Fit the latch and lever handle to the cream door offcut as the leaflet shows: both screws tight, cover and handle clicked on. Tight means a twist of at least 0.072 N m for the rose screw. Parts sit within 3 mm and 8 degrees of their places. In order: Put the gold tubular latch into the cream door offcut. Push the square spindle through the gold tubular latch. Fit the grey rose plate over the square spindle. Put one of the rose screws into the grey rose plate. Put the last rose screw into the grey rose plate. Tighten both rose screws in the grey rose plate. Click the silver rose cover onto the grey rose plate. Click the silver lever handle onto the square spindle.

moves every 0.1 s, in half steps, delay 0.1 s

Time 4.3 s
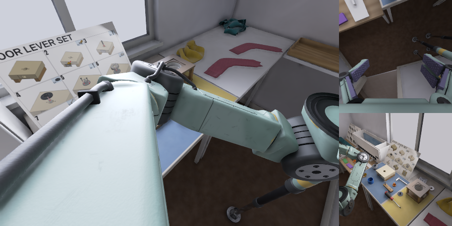C549 R497567227499600500588500548120e493546307

hold
B501497500
B505489500
B510479500
B514472500
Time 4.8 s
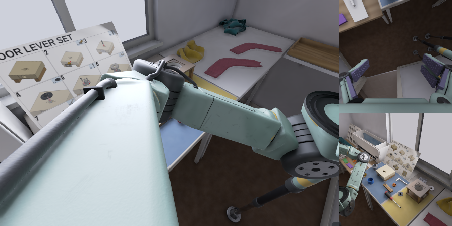C549 R497567229500600501588500548120e493546309

B515468500
B514468500
B512473500
B508482500
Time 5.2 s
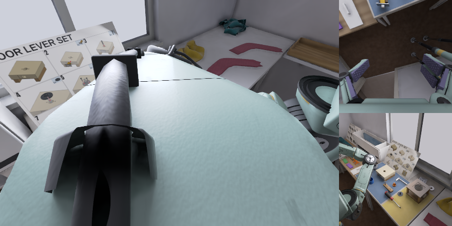C549 R503566245499600500588501548120e499546325

hold
hold
hold
hold
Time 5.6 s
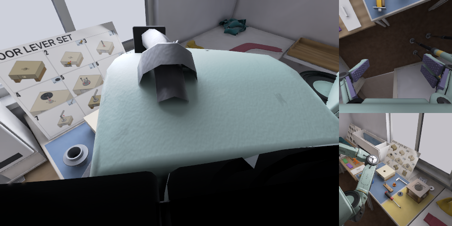C549 R503567246499600500588500548120e499546327

hold
hold
hold
R494510518500494504500e506494529
R487520537497486510460e515486562
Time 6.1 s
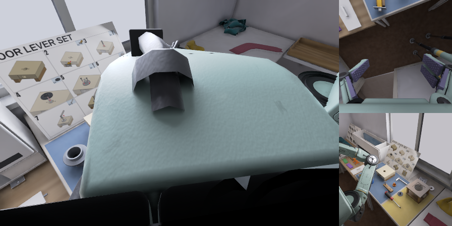C549 R503567247499600500588500548120e499546327

R479530558490478519460e531480605
R474538572486474527460e547484633
R468546586487470529460e548514637
R468546588494470528460e544540620
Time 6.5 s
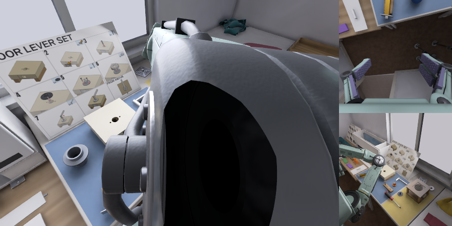C549 R498574260484598492577518561106e508544354

R468548588500470524500e555532611
R468548590508470521500e558528597
R470546592515470515500e551536581
R468548594519470514500e548546570
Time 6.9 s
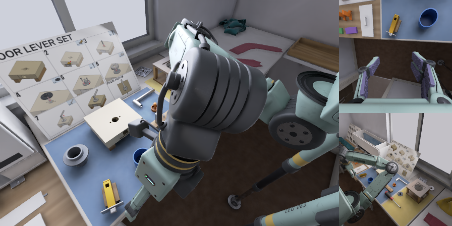C549 R492584279470595488557528577071e519553375

R470548590523472508500e543534554
R470548590532474503500e537518539
R472546586534476499500e534500529
R475540578532480497500e536468521
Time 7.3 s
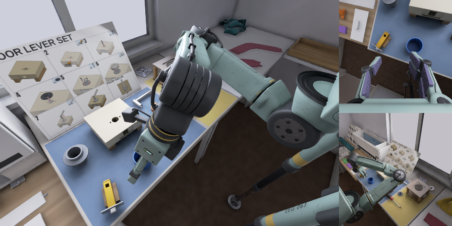C549 R485595298467594499538514591070e528558385

R481530561524484498500e533464517
R486520541516488499500
R494510520
R497504506
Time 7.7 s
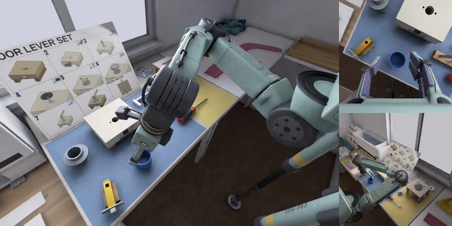C549 R481600309468594510528500596070e533554388

hold
hold
hold
hold
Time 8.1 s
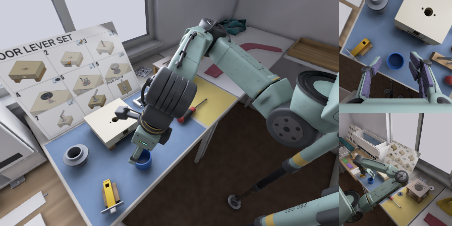C549 R481601309468594510528500596070e533554388

R508516499500500502500
R516536497500498502500
R514548497
R504546498
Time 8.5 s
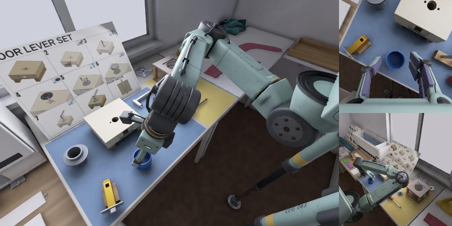C549 R484607309467594510528500596070e533557389

R500544498
R500538498
R502522500
hold
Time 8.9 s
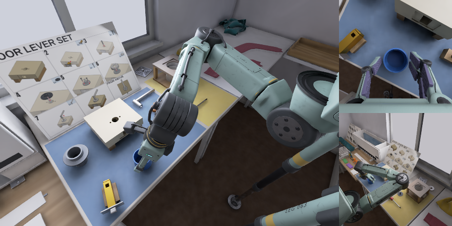C549 R484614309467594510528500596070e532561389

hold
R500500500500500500460
R498500500500500500460
R500500500500500500460
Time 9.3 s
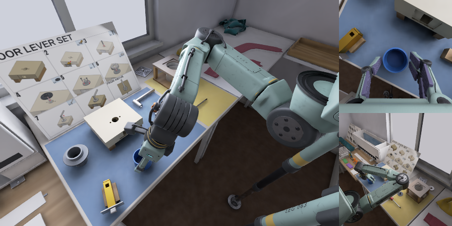C549 R484614309467594510528500596067e532561389

R500500500500500500460
R500500500500500500460
R500500500500500500490
R500500500500500500490
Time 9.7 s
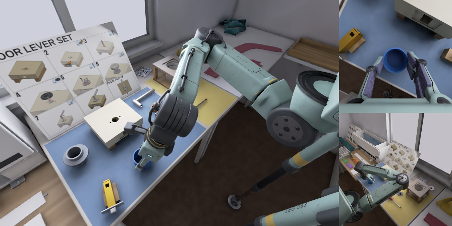C549 R484614309467594510528500596057e532561389

R500500500500500500490
hold
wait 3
R500488498e500490498
R499478494e497482494
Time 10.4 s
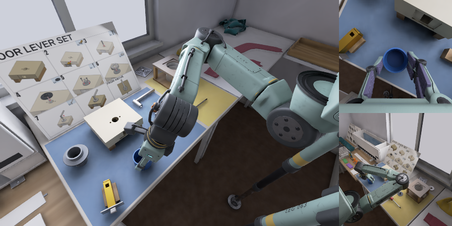C549 R484614309467594510528500596056e532561389

R498486480e483486484
R499504468e472494477
R498514472
R499514484500500500514
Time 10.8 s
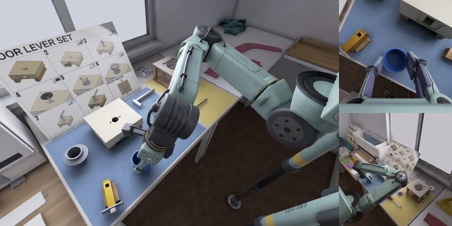C549 R483613304467594510528500596056e528558385

R501510492
hold
hold
R500500500
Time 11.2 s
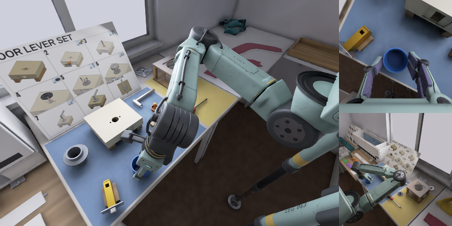C549 R483614303467594510528500596070e527559384

hold
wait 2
R500476500
R500452500
R496442496498504500500
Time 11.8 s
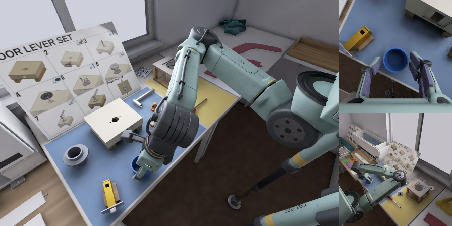C549 R483611303467594510528500596071e527557384

R489446487498514498468
R475460470498532496500
R458474452498550496500e440456423
R449486441500562498500
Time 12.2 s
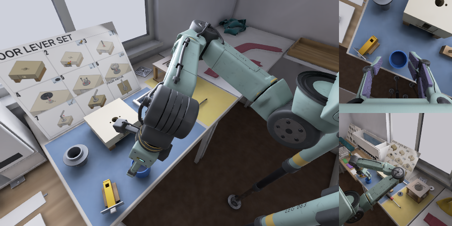C549 R480601298470595513543501590059e520550375

R447494439500566500500
R447502439502564500500
R451508444502560502500
R464512455502546504500
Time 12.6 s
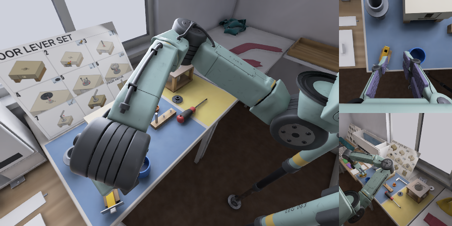C549 R468600286481595526579499561038e507547353

R476516472502528504500e480500454
R489512489502514504500
R496506496
hold
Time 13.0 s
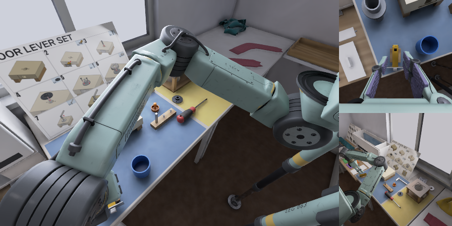C549 R464603280485594531589500545038e504547347

R500500500
R500502502
R500518500
R500534500500498498500
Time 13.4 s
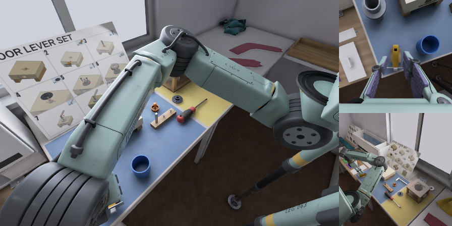C549 R464604280484594531589501545038e504547347

R500544500
R500542500
R502538500
R500532500e498512502
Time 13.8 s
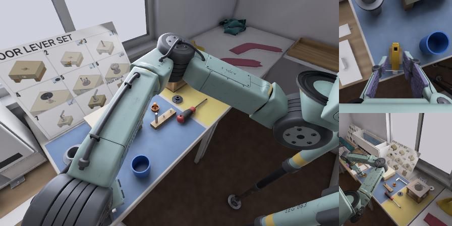C549 R464613280485594531589500545039e503552347

R500518500e500502500
hold
hold
R500500500500500500462
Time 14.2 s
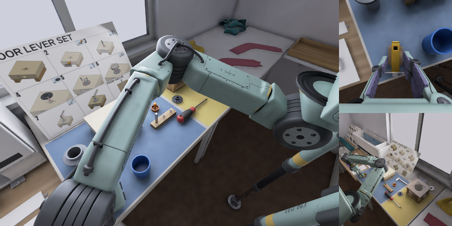C549 R464615280485594531589500545039e503553347

hold
hold
hold
hold
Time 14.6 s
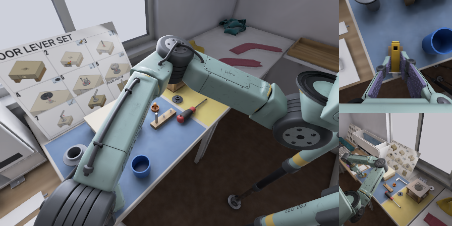C549 R464615280485594531589500545020e503553347

hold
hold
hold
hold
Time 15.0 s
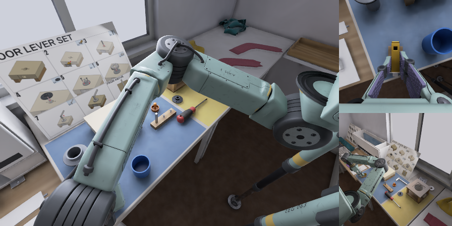C549 R464615280485594531589500545019e503553347

hold
R500478500
R502456504
R506438521500496500500
R512438543500490500500
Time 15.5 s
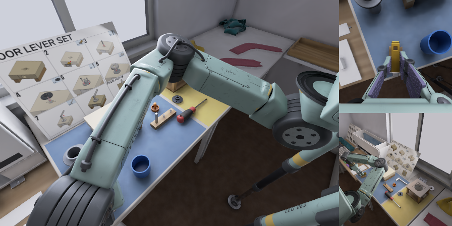C549 R464609281484594530589500546019e504549349

R520448570498482500500e546468574
R526468591500478498500
R529484603500476498500
R531496605500474498500
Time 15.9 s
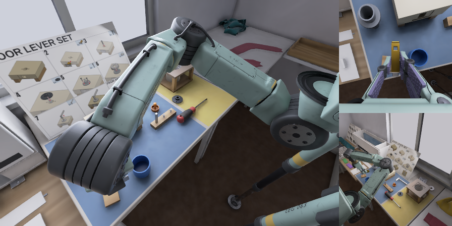C549 R469600297480594527582500557019e516546367

R529502601502474500500e578508593
R526504593502478500500
R520504570502484500500
R512506547502488500500
